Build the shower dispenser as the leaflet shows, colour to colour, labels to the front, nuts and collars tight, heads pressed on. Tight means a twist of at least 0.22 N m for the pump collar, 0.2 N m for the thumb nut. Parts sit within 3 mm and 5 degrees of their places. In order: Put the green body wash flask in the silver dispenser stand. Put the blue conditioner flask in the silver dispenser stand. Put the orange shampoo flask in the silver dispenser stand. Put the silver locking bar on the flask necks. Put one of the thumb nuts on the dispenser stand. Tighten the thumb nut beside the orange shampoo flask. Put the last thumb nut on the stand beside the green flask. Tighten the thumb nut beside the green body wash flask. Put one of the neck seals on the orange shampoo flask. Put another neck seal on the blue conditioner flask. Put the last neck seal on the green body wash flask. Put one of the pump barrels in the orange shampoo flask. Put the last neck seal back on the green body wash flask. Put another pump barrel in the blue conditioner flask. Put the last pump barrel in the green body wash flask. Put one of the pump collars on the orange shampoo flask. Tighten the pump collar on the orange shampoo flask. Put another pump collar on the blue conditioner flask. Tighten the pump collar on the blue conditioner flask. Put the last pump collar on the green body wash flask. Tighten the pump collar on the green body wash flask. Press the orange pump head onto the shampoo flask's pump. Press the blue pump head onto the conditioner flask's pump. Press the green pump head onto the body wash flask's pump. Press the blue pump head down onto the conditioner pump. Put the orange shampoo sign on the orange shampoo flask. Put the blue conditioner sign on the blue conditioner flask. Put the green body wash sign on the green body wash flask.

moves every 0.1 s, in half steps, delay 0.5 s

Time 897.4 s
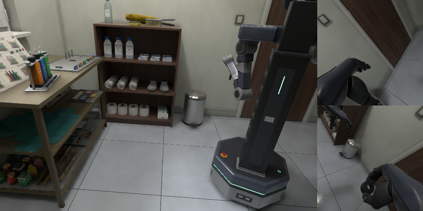C527 R755585609500600500456500590029t515526624i524570625m507569625r490543556l478541551e800582536 L659616646520594528446534423096t515512623i521399626m504394625r487393621l472395602e644620551

hold
hold
hold
R498492498 L498494498
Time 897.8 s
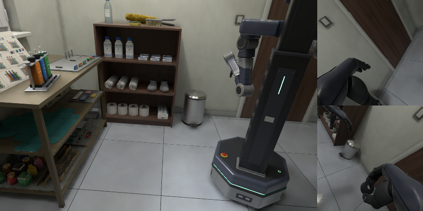C527 R755581609500600500456500590029t515526624i524570625m507569625r490543556l478541551e799578535 L659612645520594528446534423096t515512623i521399626m504394625r487393621l472395602e645614550

R498484498e500486502 L498486498e500488502
R498474498t502509498e500474500 L498474498e500472500
R500462498i499494499e500462502 L500462498e500462502
R500452498e503456506 L500452498e497462508
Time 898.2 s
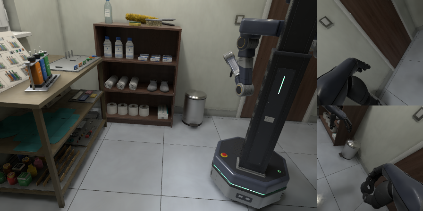C527 R755581609500600500456500590029t515526624i524570625m507569625r490543556l478541551e799578535 L659612646520594528446534423096t515512623i521399626m504394625r487393621l472395602e645614550

R498448498e503452508 L498448500e495464511
R498454498e502456504 L498456500e497462506
R498460498e500460502 L500460498e498460502
R500464498e498462500 L500462498e500460500
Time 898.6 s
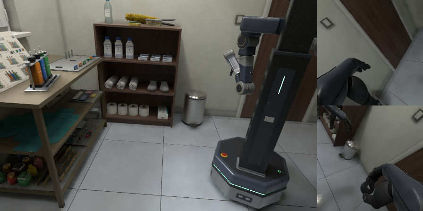C527 R755575609500600500456500590029t516526624i524570625m507569625r490543556l478541551e800573536 L659607645520594528446534423096t515512623i521399626m504394625r487393621l472395602e645609550

R500462498e500462500 L498462498e500460500
R500458500e500460502 L498460498e500462502
R498460500e500460502 L500462498e500462502
R498462498e500462502 L498462500e498462502
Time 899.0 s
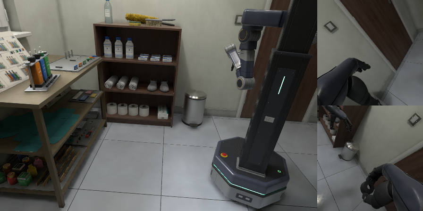C527 R755565609500600500456500590029t516526624i524570626m507569625r490543556l478541551e800563536 L659596646520594528446534423096t515512623i521399626m504394625r487393621l472395602e644601551

R498462498e500462502 L498462498e498462502
R498462498e500462502 L500462498e500462500
R498462498e500462502 L500462498e500462500
R500462498e498464500 L498464498e500462500
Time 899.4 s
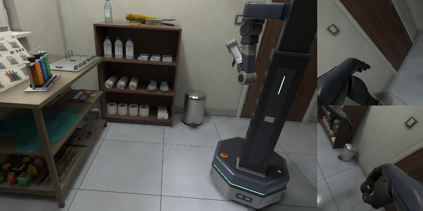C527 R755557609500600500456500590029t516526624i524570626m507569625r490543556l478541551e800554536 L659588645520594528446534423096t515512623i521399626m504394625r487393621l472395602e644592551

R500462498e498464500 L498464498e500462500
R498466498e498464498 L498466500e500460498
R498474498e495470494 L498474500e503460492
R498486498 L498488498e503476494
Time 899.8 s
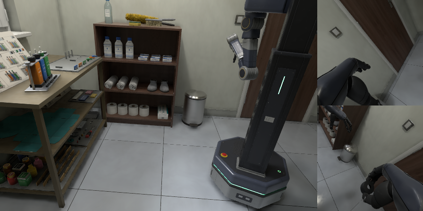C527 R755548609500600500456500590029t516526624i524570626m507569625r490543556l478541551e800546536 L659580645520594528446534423096t515512623i521399626m504394625r487393621l472395602e644584551

Le502494498
L500498498
hold
hold
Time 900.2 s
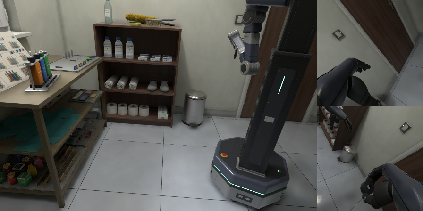C527 R755541609500600500456500590029t516526624i524570626m507569625r490543556l478541551e800539536 L659573646520594528446534423096t515512623i521399626m504394625r487393621l472395602e645575550

hold
hold
hold
B500501502
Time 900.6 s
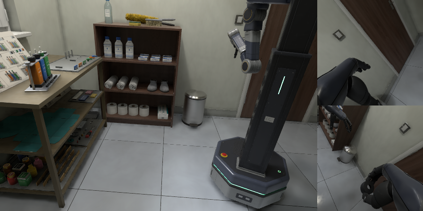C527 R755541609500600500456500590029t516526624i524570626m507569625r490543556l478541551e799538535 L659572646520594528446534423096t515512623i521399626m504394625r487393621l472395602e645574549

B501503507
B501505514
B502508521
B503510528
B503513535
B503515541
B504517546
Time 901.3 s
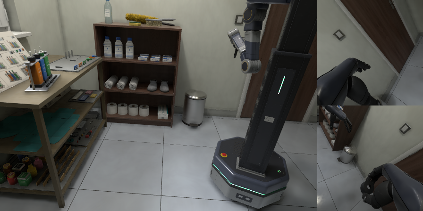C527 R754541610500600500455500589029t516526624i524570626m507569625r490543556l478541551e798538539 L657572646519594528447534423096t515512623i521399626m504394625r487393621l472395602e643574549

B505519552
B505521557
B505523562
B505525566
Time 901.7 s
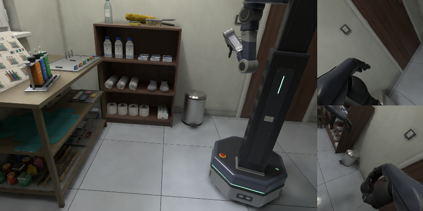C527 R741541620499600500447500585029t516526624i524570626m507569625r490543556l478541551e792538554 L642572646516594530454534418096t515512623i521399626m504394625r487393621l472395602e637574549

B505526570
B505527573
B505528576
B506529579
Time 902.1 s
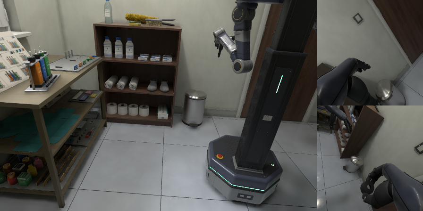C527 R718541635499600500433500575029t516526624i524570626m507569625r490543556l478541551e778538579 L616572644511594532469534411096t515512623i521399626m504394625r487393621l472395602e626574547

B506530581
B506531582
Rt500509498 B506531583
B506531583
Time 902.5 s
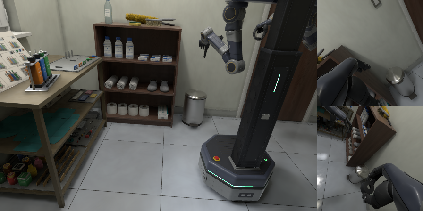C527 R684541647500600500419500558029t516526624i524570626m507569625r490543556l478541551e754538606 L582572634504594534489534407096t515512623i521399626m504394625r487393621l472395602e613574541

B506531583
B506530582
B505529580
B505529577
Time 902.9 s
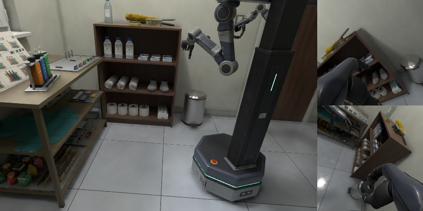C527 R642541652500600500407500536029t516526624i524570626m507569625r490543556l478541551e720538630 L547572614495594534512534407096t515512623i521399626m504394625r487393621l472395602e600574532

B506528575
B506527572
B505525569
B505524564
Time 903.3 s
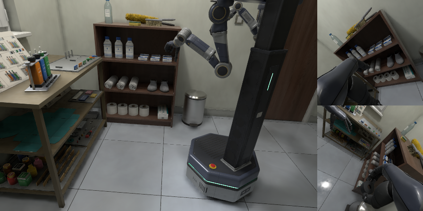C527 R601541646500600500401500511029t515526624i524570626m507569625r490543556l478541551e682538645 L518572585487594532535534413096t515512623i521399626m504394625r487393621l472395602e591574519

B505522560
B504520555
B504518550
B504516543
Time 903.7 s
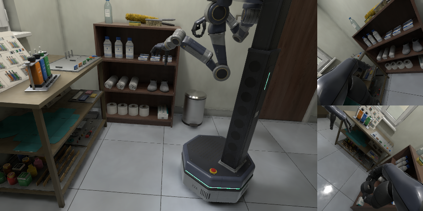C527 R566541632500600500401500489029t515526624i524570626m507569625r490543556l478541551e646538649 L499572553480594528554534423096t515512623i521399626m504394625r487393621l472395602e584574506

B503514537
B502512532
B502509525
B502507518
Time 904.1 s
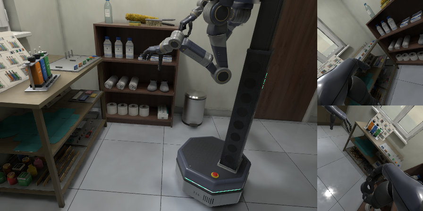C527 R541541615500600500404500471029t515526624i524570626m507569625r490543556l478541551e618538647 L490572526475594524567534434096t515512623i521399626m504394625r487393621l472395602e582574496

B501504512
B501502505
B503500502
B507500503
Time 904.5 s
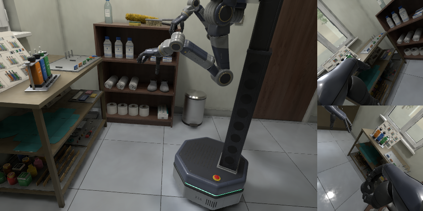C527 R527541603500600500408500461029t515526624i524570626m507569625r490543556l478541551e602538643 L486572509473594521574534442096t515512623i521399626m504394625r487393621l472395602e581574489

B513501505
B520502508
B525502510
B530502513
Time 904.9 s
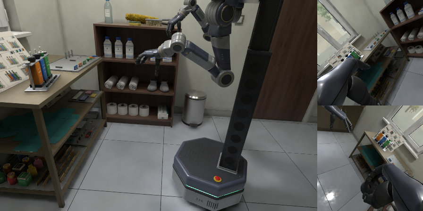C527 R524541599500600500409500458029t515526624i524570626m507569625r490543556l478541551e598538643 L485572504472594520576534444096t515512623i521399626m504394625r487393621l472395602e581574488

B535503515
B540503517
B544503518
B548504520
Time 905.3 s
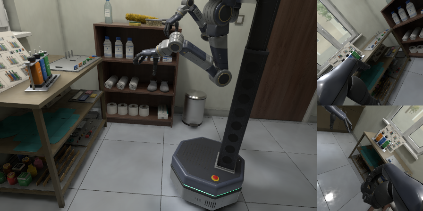C527 R516541600500600500410499456029t515526624i524570626m507569625r490543556l478541551e588538645 L480572504472594520577535446096t515512623i521399626m504394625r487393621l472395602e574574490

B551504522
R500500498 B555505524
B558505525
Rt502509498 B560505525
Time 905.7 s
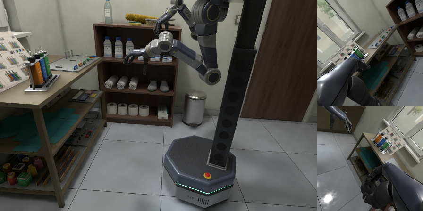C527 R497541602500600500412500452029t515526624i524570626m507569625r490543556l478541551e565538650 L465572504471594518579534450096t515512623i521399626m504394625r487393621l472395602e559574495

B561505526
B563506527
B563506527
B564506527
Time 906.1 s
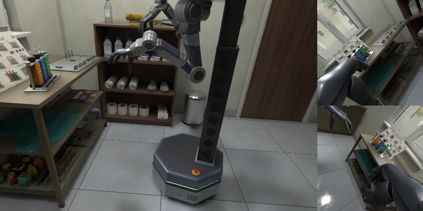C527 R470541602500600500416500446029t515526624i524570626m507569625r490543556l478541551e533538655 L445572502470594516583534455096t515512623i521399626m504394625r487393621l472395602e539574500

B563505527
B563505527
Rt500510497m499497499 B561505526
B559505525
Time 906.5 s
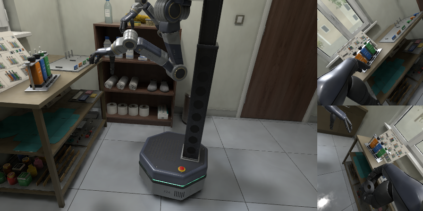C527 R437541600500600500421500439029t516525624i524570626m507569625r490543556l478541551e496538658 L421572499468594514586534462096t515512623i521399626m504394625r487393621l472395602e514574504

Rt500511497i499493498 B557505524
Rt501513497i499492498m500495499 B554505523
Rt501515496i499491497m500494498 B551505522
Rt502517496i499490498m500493498 B547504520
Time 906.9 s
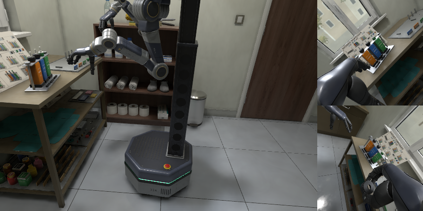C527 R405541595500600500426500433029t516526624i524570626m507569625r490543556l478541551e459538658 L397572493468594511589534469096t515512623i521399626m504394625r487393621l472395602e490574506

B543503518
Rt502519495i499489498m500493498 B538503516
Rt501518495 B534503515
Rt501516496i499489497 B529502512
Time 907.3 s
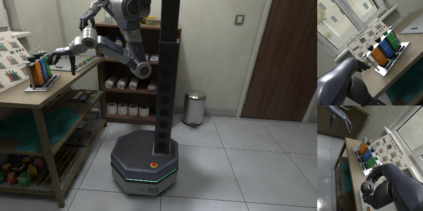C527 R376541588500600500431500428028t516526624i524570625m506569625r490543556l478541551e426538655 L376572486467594509591534476096t515512623i521399626m504394625r487393621l472395602e468574506

Rt501514496i498490497m500494498 B523501510
Rt501513497i498491498 B517501508
Rt501513497i498492498m500495499 B512501505
B506501502
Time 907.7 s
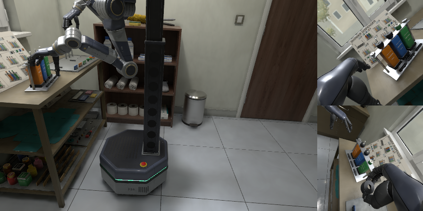C527 R356541582500600500435500424028t516527624i524570626m506569625r490543556l478541551e403538652 L361572480466594507592534481096t515512623i521399626m504394625r487393621l472395602e453574505

Ri499492498
Rt501513497
hold
Rt500512497m501496498
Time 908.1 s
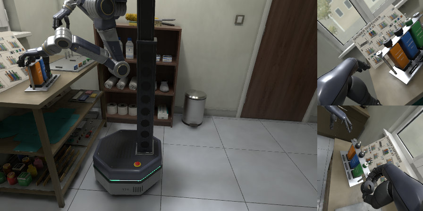C527 R345541578500600500437500422028t516526624i524570625m506568625r490543556l478541551e393538650 L353572476466594506593534484096t515512623i521399626m504394625r487393621l472395602e446574504

Rt500511497i499493498
hold
Rt501513497
Rt502516496i499491498m500494498
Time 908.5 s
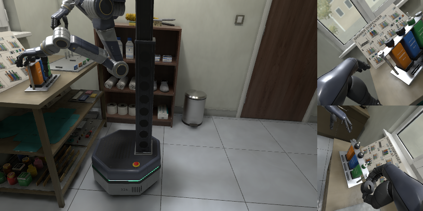C527 R345541578500600500438500422028t516526624i524570625m505568625r490543556l478541551e392538649 L353572475466594506592534484096t515512623i521399626m504394625r487393621l472395602e445574504

Rt502518495i499490498m500493498
Rt502519495
Rt502518495
Rt502517495
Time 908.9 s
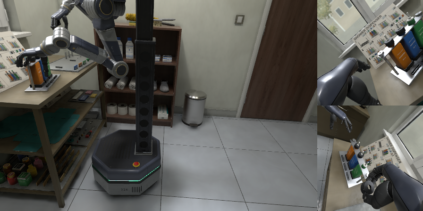C527 R344541578500600500438500422028t515526624i524570625m506569625r490543556l478541551e392538649 L352572476466594506593534484096t515512623i521399626m504394625r487393621l472395602e445574504

Rt502516496
hold
Rt501515496i498491498m499494498
Rt501514496
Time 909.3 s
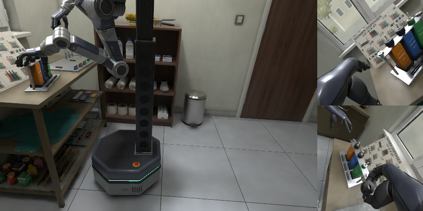C527 R344541578500600500438500422028t515526624i524570625m506569625r490543556l478541551e392538649 L352572476466594506593534484096t515512623i521399626m504394625r487393621l472395602e445574504

hold
Ri499491498
hold
hold
